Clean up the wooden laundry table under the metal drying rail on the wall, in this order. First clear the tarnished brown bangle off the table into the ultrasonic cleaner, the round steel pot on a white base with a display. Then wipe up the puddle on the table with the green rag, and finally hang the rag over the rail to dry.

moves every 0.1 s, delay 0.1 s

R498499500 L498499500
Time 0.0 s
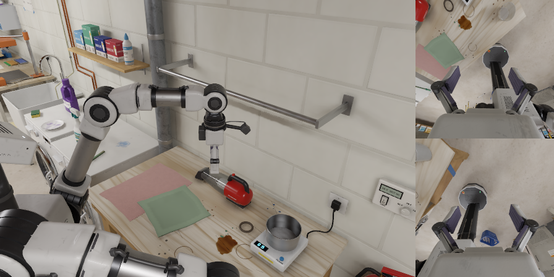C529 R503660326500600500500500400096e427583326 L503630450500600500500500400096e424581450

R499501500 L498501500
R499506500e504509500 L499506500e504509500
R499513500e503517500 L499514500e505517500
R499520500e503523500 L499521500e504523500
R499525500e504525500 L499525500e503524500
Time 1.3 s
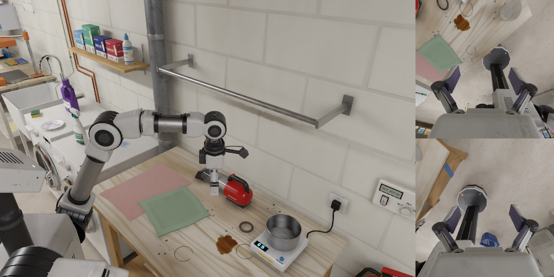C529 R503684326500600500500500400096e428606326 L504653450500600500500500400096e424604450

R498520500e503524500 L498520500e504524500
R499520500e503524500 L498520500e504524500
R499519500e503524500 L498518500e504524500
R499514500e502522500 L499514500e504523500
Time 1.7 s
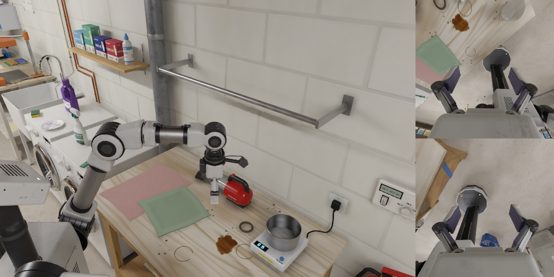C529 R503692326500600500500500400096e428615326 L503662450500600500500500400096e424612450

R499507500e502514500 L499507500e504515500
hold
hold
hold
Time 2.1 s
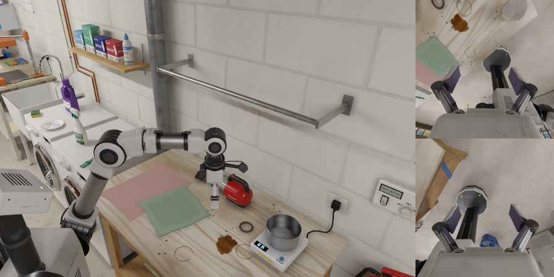C529 R504695326500600500500500400096e427617326 L504665450500600500500500400096e424616450

hold
hold
L505512510500503500494
L511524521500505500486
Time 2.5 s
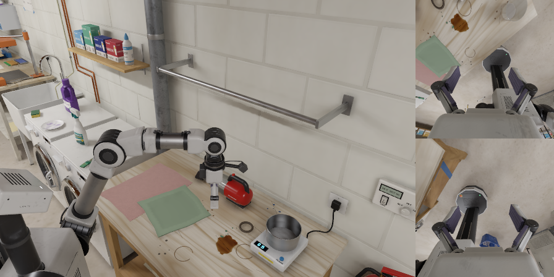C529 R504695326500600500500500400096e427618326 L504665450500600500500500400096e425616451

L517534531500507500500
L519537534500508500492
L519539536500509499500
L519538535500509499491
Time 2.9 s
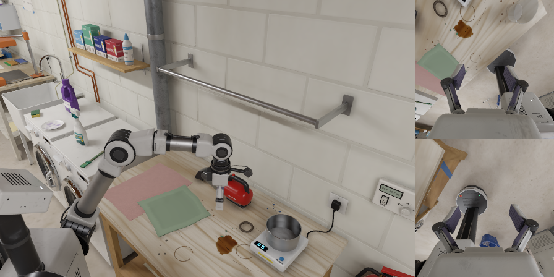C529 R504695326500600500500500400096e427618326 L511679462499600499489499401075e433622461

L519538534501509499500
L519538534501509499492
L520538535501509499500
L520538535501508500491
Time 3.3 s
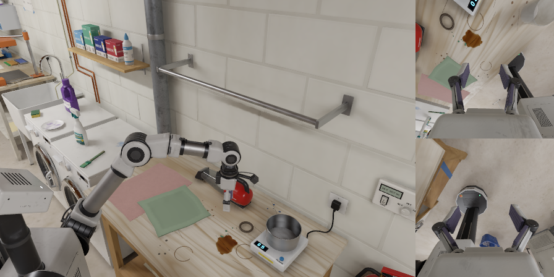C529 R503695326500600500500500400096e427617326 L520696478500600499475499403059e442631470

L520538535501508500500
L519538534501509499492
L519539534501509499500
L519538533500508499493
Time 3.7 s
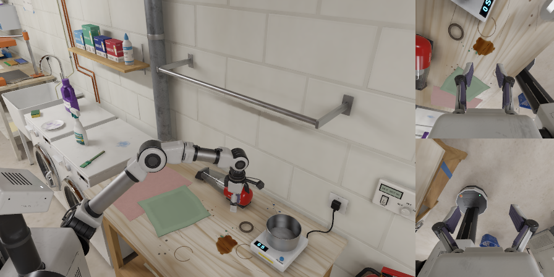C529 R504695326500600500500500400096e427617326 L528710491499600500465499406043e452645478

L518539531500508499500
L516541528501507499496
L514542523501506499500
L511542517501505499500
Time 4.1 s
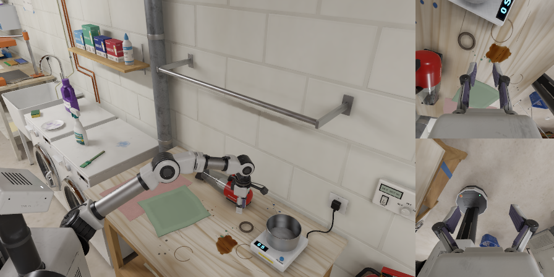C529 R504695326500600500500500400096e427617326 L536729504499600499455499411033e461662483

L508544511
L506544507
L504543503
L503542501
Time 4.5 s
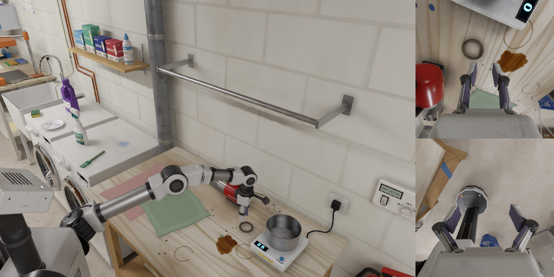C529 R504695326500600500500500400096e427617326 L539747508499600500453499412033e465677484

L502534500500501499500
L501525500
L499513499
hold
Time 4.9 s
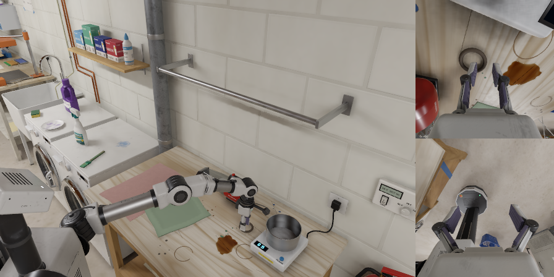C529 R504695326500600500500500400096e427617326 L540758509499600500452499412033e467686483

hold
hold
hold
hold
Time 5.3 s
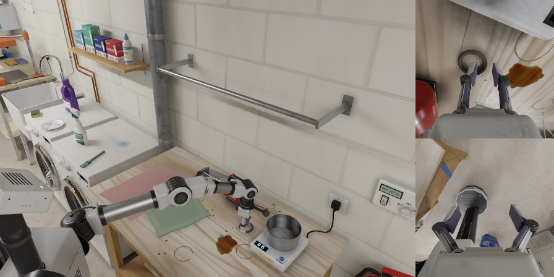C529 R503695326500600500500500400096e427617326 L540759508500600500452500412033e467686483

hold
L496498498
L495497498
L496497498
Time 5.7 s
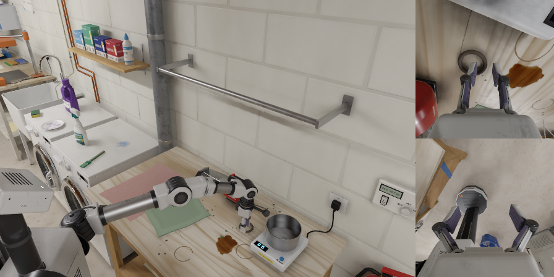C529 R504695326500600500500500400096e427617326 L540759508500600500452500412033e467684484

hold
hold
hold
L498501499
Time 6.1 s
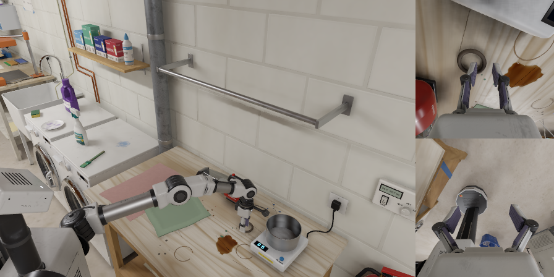C529 R504695326500600500500500400096e427617326 L540759508500600500452500412033e467684484

L498503499
L498505500501499500500
L498505500
L498505499
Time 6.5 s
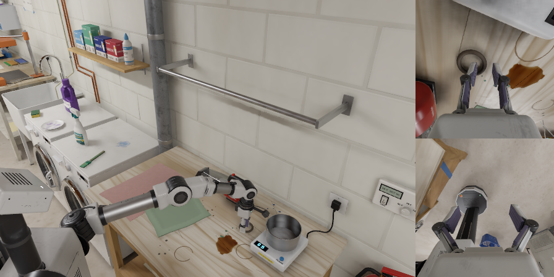C529 R504695326500600500500500400096e427617326 L540760509500600500453500412033e467686483

L497504498
L497504499
L497504499
L498505499
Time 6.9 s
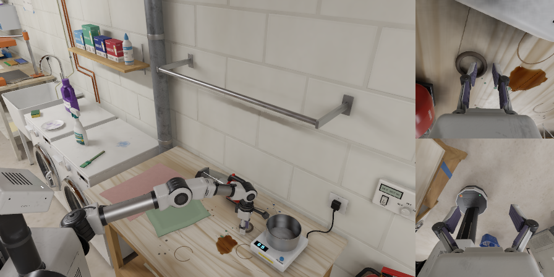C529 R504695326500600500500500400096e427617326 L540763509500600500453500412033e468688483

L498505499
L498505499
L497504499500500500467
L497498499
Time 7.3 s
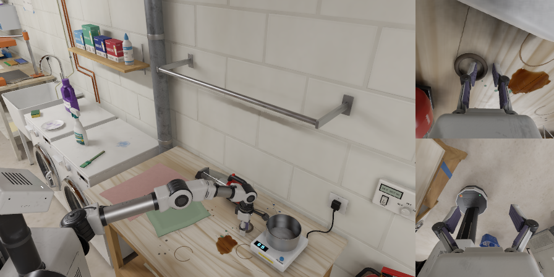C529 R503695326500600500500500400096e427617326 L540765509500600500453500412033e468689483

hold
L498499499
hold
hold
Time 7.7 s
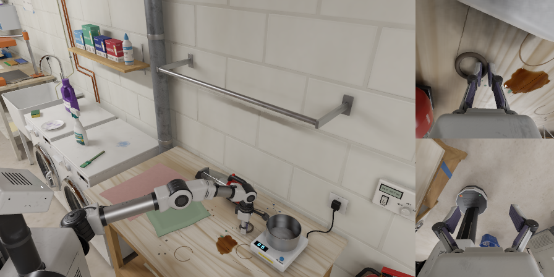C529 R504695326500600500500500400096e427617326 L540764509500600500453500412012e468689483

hold
L497485499500498498500
L498469498499496497500
L500451497498494495500
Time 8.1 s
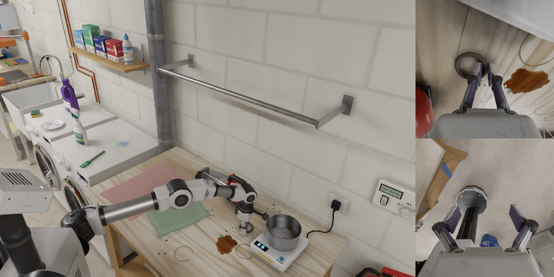C529 R504695326500600500500500400096e427617326 L540761509501600500454501411012e466683484

L501445495498493494500
L509444490497491493500
L517448484497489492500
L526454479496487491500
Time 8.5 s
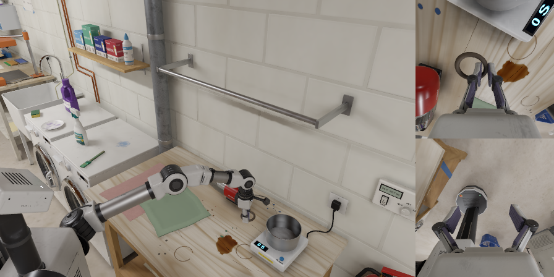C529 R503695326500600500500500400096e427617326 L543740506510599497465501406012e463670483

L530460476496486490500
L531468474495485489500
L530477474495484488500
L529485476496484488500
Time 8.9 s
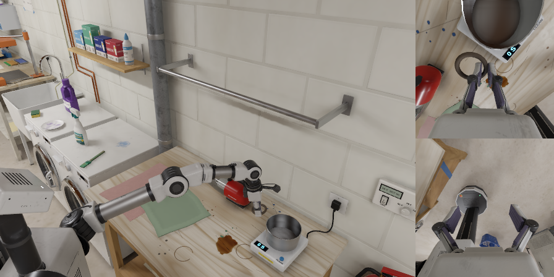C529 R504695326500600500500500400096e427617326 L557725496526596495487498401012e466672477

L527492478496485488500
L526499479496485488500
L524502480495485488500
L522503481496486489500
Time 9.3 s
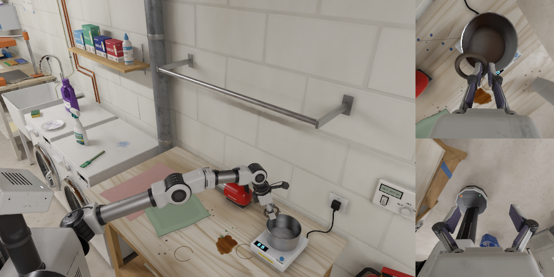C529 R504695326500600500500500400096e427617326 L568723488540592496505494400012e469675472

L518502485497488491500
L510501490498493494500
hold
hold
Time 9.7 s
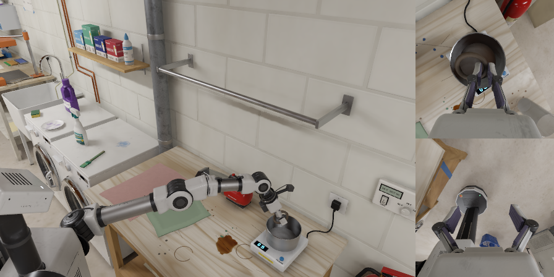C529 R504695326500600500500500400096e427617326 L575724483550587499518488402012e470677469

hold
hold
L496500499
L495500499
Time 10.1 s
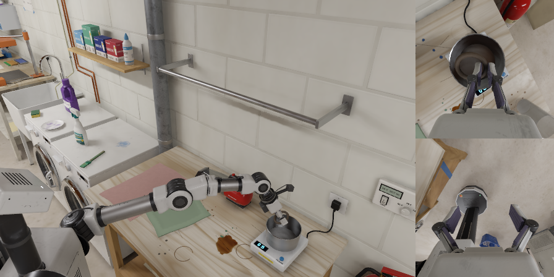C529 R504695326500600500500500400096e427617326 L575724483550587499518488402012e470677469

L494500500
hold
hold
hold
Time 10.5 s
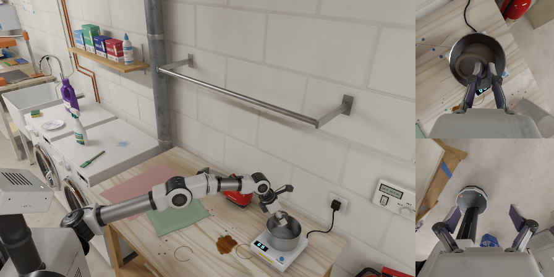C529 R503695326500600500500500400096e427617326 L574725484550587499518488402012e469675469

hold
L498511499501497500500
L498523499501495501500
L498530499501495501500
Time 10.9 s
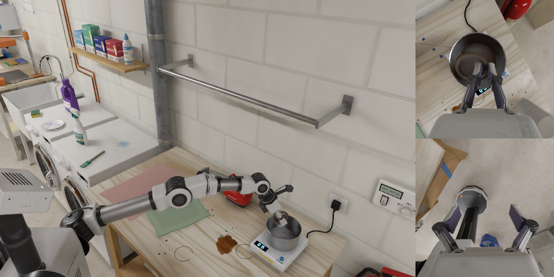C529 R503695326500600500500500400096e427617326 L575728484549587500520489403012e470677469

L499530499501496500500
L498530499
L496528499
L496522499
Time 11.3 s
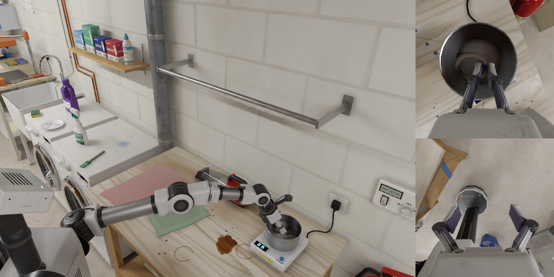C529 R504695326500600500500500400096e427617326 L575741484549587503525490404012e471682468

L497514499500500500512
L497507499
hold
hold
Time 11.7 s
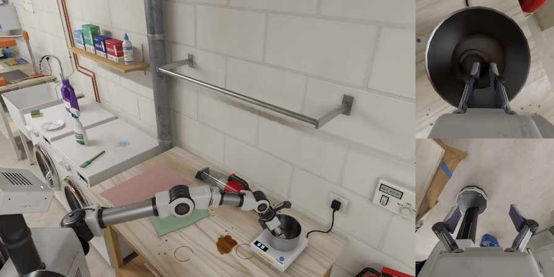C529 R504695326500600500500500400096e427617326 L575746484549587503525490404024e471684468

hold
hold
hold
hold
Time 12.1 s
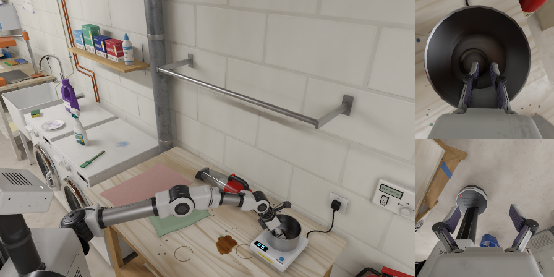C529 R504695326500600500500500400096e427617326 L575746484549587503525490404024e471684468

hold
L498498499
hold
hold
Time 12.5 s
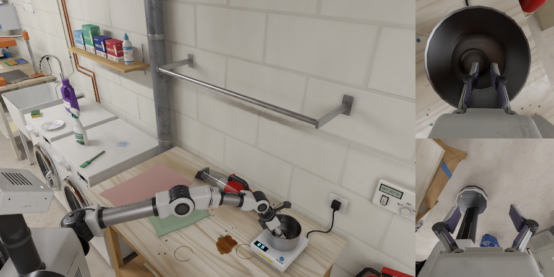C529 R504695326500600500500500400096e427617326 L575746484549587503525490404024e472685468

hold
L497483499
L496465500
L495449500
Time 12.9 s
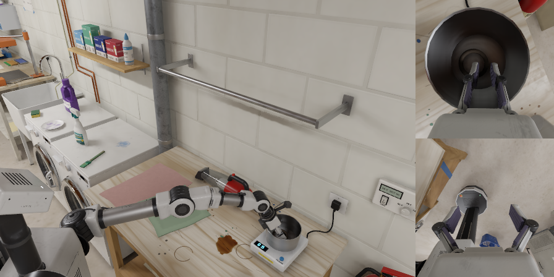C529 R504695326500600500500500400096e427617326 L576742484549587503525490404024e471682468

L490447503500498501500
L478459511498491504500
L465476520496485507500
L457490526496482509500
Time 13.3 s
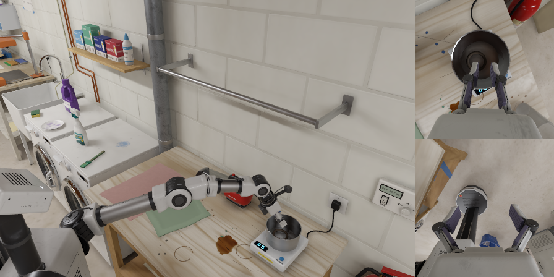C529 R504695326500600500500500400096e427617326 L570724487545589505532489406024e466667470

L455497528496482509504
L455502528496481509500
L454506528495481509509
L453510529496481509500
